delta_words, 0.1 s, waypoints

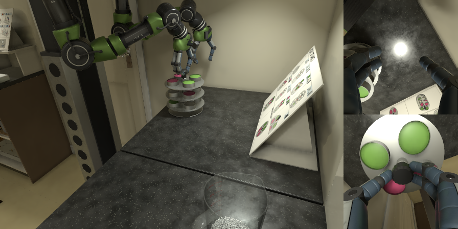R 30 305 948, 0 100 0, -69 0 -72, 25, tips 0 -20 145, 12 22 147, -12 23 146. L 131 308 1114, 0 100 0, 94 0 33, 60, tips 0 39 145, 12 -38 146, -12 -38 147. Base. Camera 1353, -4 48 88, 100 7 0

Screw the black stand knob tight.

R left 2 away 1 cw 14 close 14t500513496i500490497m500493498 L right 0 tipnear 1 cw 1 open 1t500499500i500500500m500499500 B500500500
